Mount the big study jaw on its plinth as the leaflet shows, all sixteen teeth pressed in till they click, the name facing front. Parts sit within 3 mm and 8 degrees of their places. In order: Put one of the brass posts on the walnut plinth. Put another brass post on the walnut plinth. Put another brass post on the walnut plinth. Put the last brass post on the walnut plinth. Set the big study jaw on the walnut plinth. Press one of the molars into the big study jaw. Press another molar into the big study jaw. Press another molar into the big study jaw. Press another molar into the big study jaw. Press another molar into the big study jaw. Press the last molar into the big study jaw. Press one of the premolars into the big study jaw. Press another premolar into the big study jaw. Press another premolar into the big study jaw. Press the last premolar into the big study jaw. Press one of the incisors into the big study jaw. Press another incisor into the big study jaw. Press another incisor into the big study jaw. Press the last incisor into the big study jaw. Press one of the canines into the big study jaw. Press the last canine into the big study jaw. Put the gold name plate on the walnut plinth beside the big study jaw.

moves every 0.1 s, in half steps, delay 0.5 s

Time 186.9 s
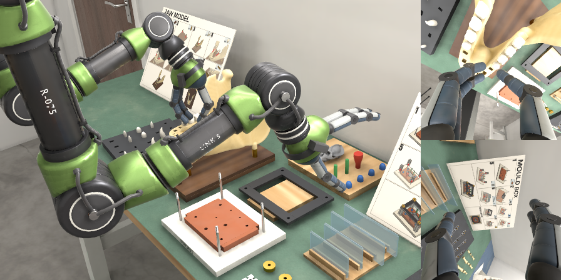C530 R551638469580549534541413527126t500425646i512574647m488574647e437621423 L470657559500600501590500457018t500518646i512483646m488482647e383619521

L411548598501508501500
L415552596
L421556590500506500500
L428560586501506501500
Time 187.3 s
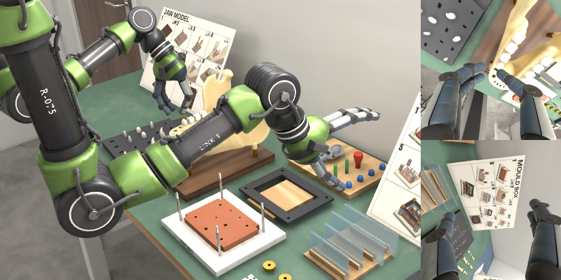C530 R551638469580549534541413527126t500425646i512574647m488574647e437621423 L456660576501600501589500454018t500518646i512483646m488482647e380619524

L436558575501506501500
L444554563
L456550546
L467546532501502501500
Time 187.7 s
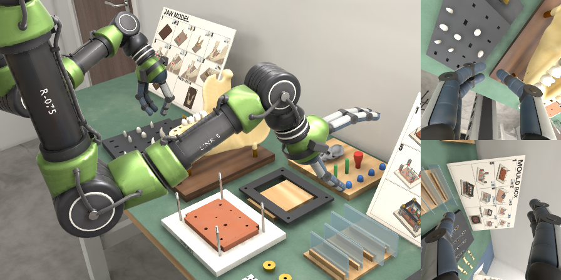C530 R551638469580549534541413527126t500425646i512574647m488574647e437621423 L442668592501600501587500451018t500518646i512483646m488482647e380618529

L478540517
L487530510
L494520503
hold
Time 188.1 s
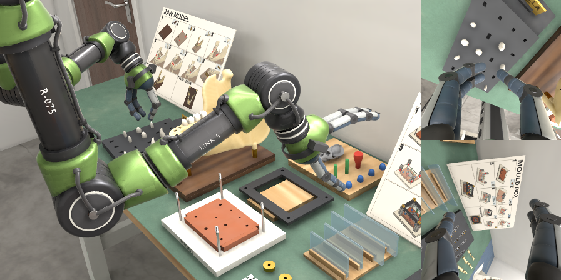C530 R551638470580549534541413527126t500425646i512574647m488574647e437621423 L432678605500600501586500448018t500518646i512483646m488482647e380617536

hold
hold
hold
hold
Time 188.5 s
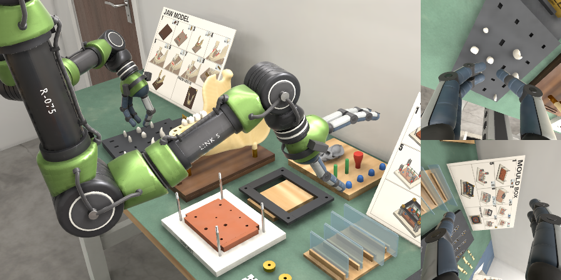C530 R551638469580549534541413527126t500425646i512574647m488574647e437621423 L428685608500600501585501448018t500518646i512483646m488482647e380616539

hold
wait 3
L499514499
L499528501
L499536501
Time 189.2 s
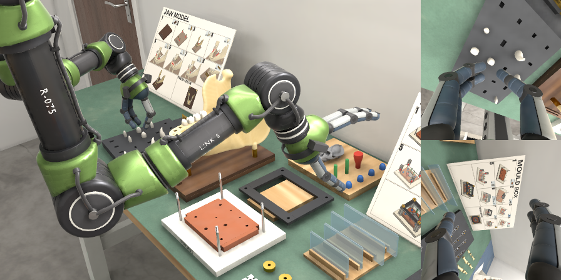C530 R551638469580549534541413527126t500425646i512574647m488574647e437621423 L428686608500600501585501448018t500518646i512483646m488482647e380616539

L497536500
L497530500501502499500
L496522499
L499512499
L499504499500500500500
L499500499
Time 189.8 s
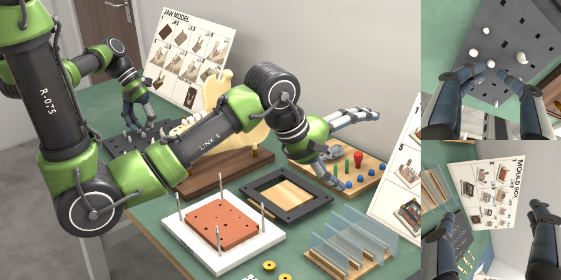C530 R551638469580549534541413527126t500425646i512574647m488574647e437621423 L428690609500600501585501448018t500518646i512483646m488482647e381615540

hold
hold
Lt500494499i500507498
hold
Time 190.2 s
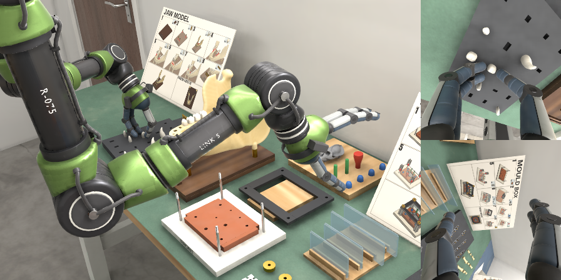C530 R551638470580549534541413527126t500425646i512574647m488574647e437621423 L428694609500600501585501447018t500518646i512483646m488482647e381615541

Lt500494499
Lt500494499i500506498
Lt500493498i500506497
hold
Lt500495498
hold
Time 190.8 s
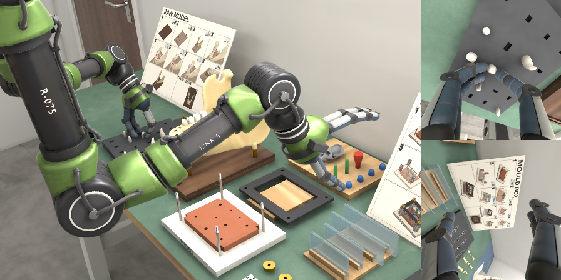C530 R551638469580549534541413527126t500425646i512574647m488574647e437621423 L428694609500600501585501447012t500514645i512487645m488482647e381615541

hold
L499494499
L499490499
L499484499
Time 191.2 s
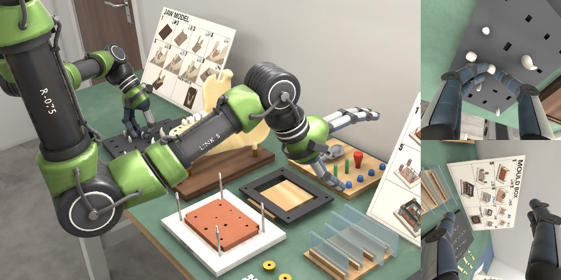C530 R551638469580549534541413527126t500425646i512574647m488574647e437621423 L428694609500600501585501447011t500513645i512488645m488482647e381615541

L497478497
L499468496
L501460493
L512448481500498500500
L522440466
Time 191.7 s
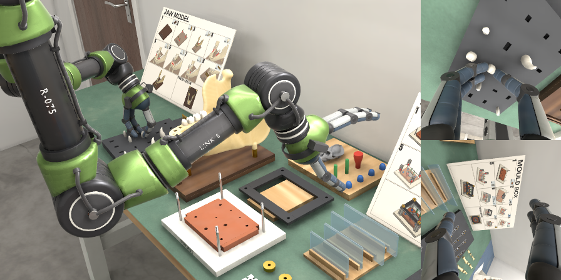C530 R551638469580549534541413527126t500425646i512574647m488574647e437621423 L428694609500600501585501447011t500513645i512488644m488482647e381615541

L537432447500496500500
L547424434500494500500
L555418426499492499500
L558416423499492499500
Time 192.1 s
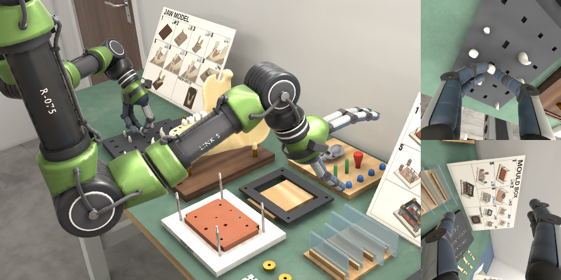C530 R551638470580549534541413527126t500425646i512574647m488574647e437621423 L428688608500600501585501447010t500513645i512487644m488482647e380616539

L564416423499492499500
L567418420500492500500
L567424417500492500500
L565434413499492499500
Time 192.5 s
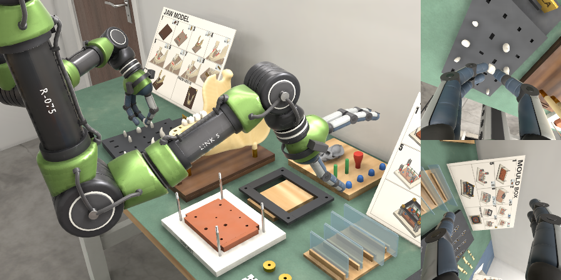C530 R551638470580549534541413527126t500425646i512574647m488574647e437621423 L434677600500600502586501450010t500513645i512487644m488482647e379618531

L561450414499492499500
L557466418499492499500
L547488426
L537504439499496499500
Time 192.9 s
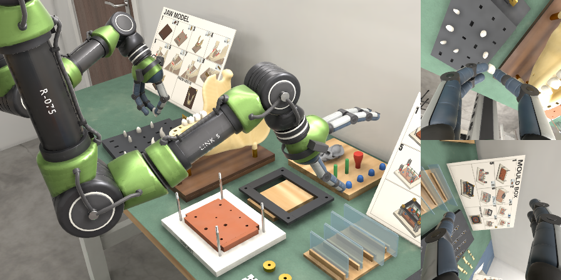C530 R551638469580549534541413527126t500425646i512574647m488574647e437621423 L445663587500600502589501454010t500513645i512487644m488482647e379619525

L526516456
L516522471
L507524484
L500522492
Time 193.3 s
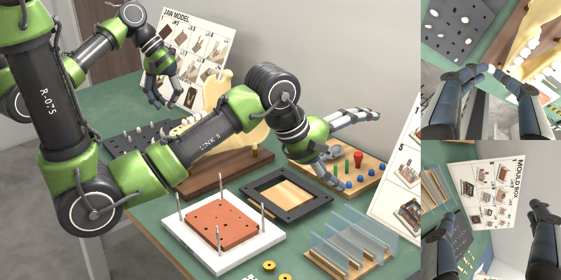C530 R551638469580549534541413527126t500425646i512574647m488574647e437621423 L456655573500600502591501458010t500513645i512487644m488482647e380620521

L497514497
hold
hold
hold
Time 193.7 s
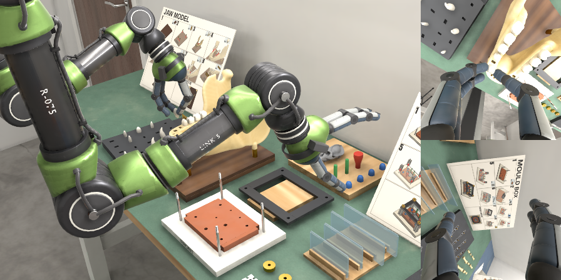C530 R551638469580549534541413527126t500425646i512574647m488574647e437621423 L460658566500600501591500459010t500513645i512487644m488482647e379620519

hold
hold
hold
hold
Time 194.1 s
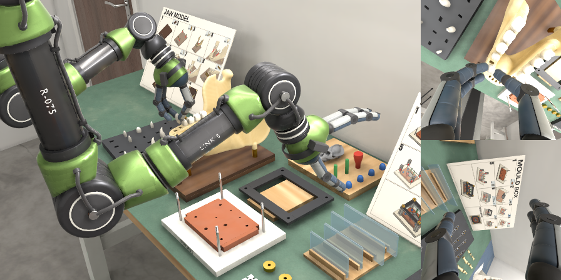C530 R551638469580549534541413527126t500425646i512574647m488574647e437621423 L461660566500600501591500459010t500513645i512487644m488482647e378620519

hold
L500504500
L501508499500502500500
L501512499
L501512499
L501512499
L500510500
L499510499
L497508500
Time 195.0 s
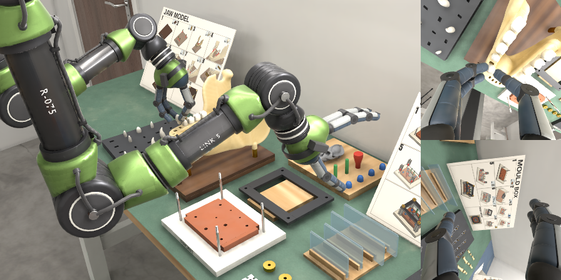C530 R551638469580549534541413527126t500425646i512574647m488574647e437621423 L461661566500600501591500458010t500513645i512487644m488482647e378620519

L497508500
hold
hold
L499500499
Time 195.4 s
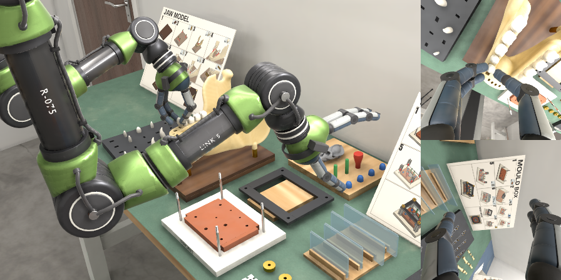C530 R551638469580549534541413527126t500425646i512574647m488574647e437621423 L461663566500600501591500458010t500513645i512487644m488482647e379620519

hold
hold
L499502499
L499504499
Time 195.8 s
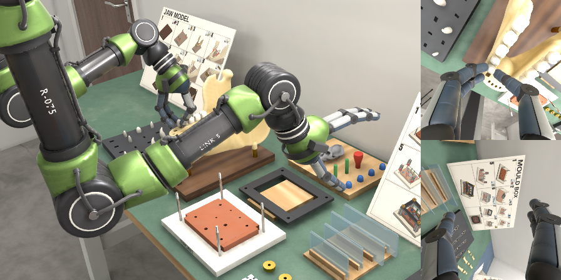C530 R551638469580549534541413527126t500425646i512574647m488574647e437621423 L461665566500600501591500458010t500513645i512487644m488482647e378620519

L497508500
L497510500
L497510500
L499510499
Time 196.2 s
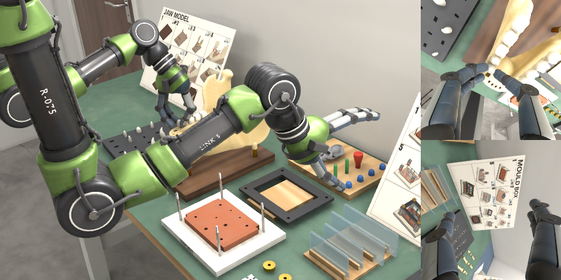C530 R551638469580549534541413527126t500425646i512574647m488574647e437621423 L461665566500600501591500458010t500513645i512487644m488482647e378620519

L499510501
hold
hold
hold
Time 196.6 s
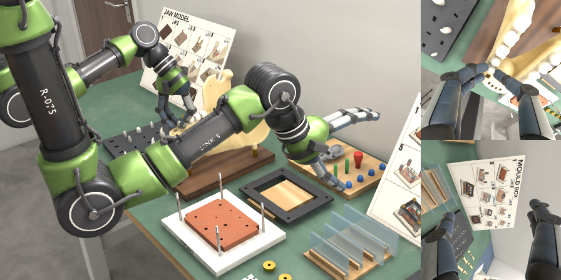C530 R551638469580549534541413527126t500425646i512574647m488574647e437621423 L461666566500600501591500458010t500512645i512488644m488482647e378620519

L500506500t500498499i500503499
L499502499t500501500i500501500
L499500499t500502500i500499500m500499500
L497498500i500499500m500498500
L499496499
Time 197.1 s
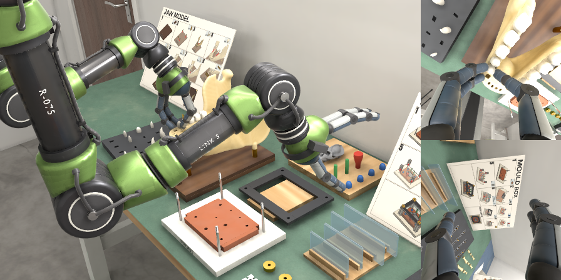C530 R551638469580549534541413527126t500425646i512574647m488574647e437621423 L461666566500600501591500458010t500512645i512487644m488482646e379620519

hold
Lm500499500
L496494499m500502500
L496484499
L497476500
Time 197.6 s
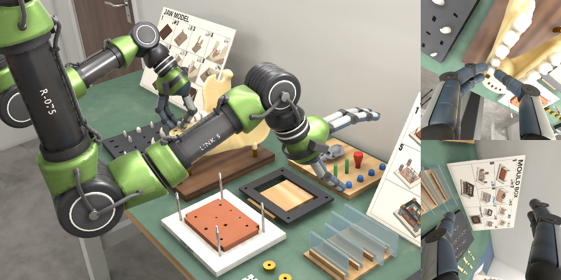C530 R551639469580549534541413527126t500425646i512574647m488574647e437621423 L461666566500600501591500458013t500514645i512486644m488482646e378620519

L496472504t500503500
L492472511i500500501
L478472531500502500500t500503501i500498502
L461476554500504500500t500502501
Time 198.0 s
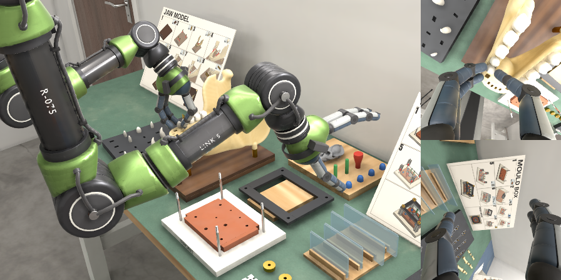C530 R551638469580549534541413527126t500425646i512574647m488574647e437621423 L461666566500600501591500458014t500514645i512485644m488481646e378620519

L445488577500506500500i500498501
L435502593500508500500
L428518600500510500500
L425528603500510500500
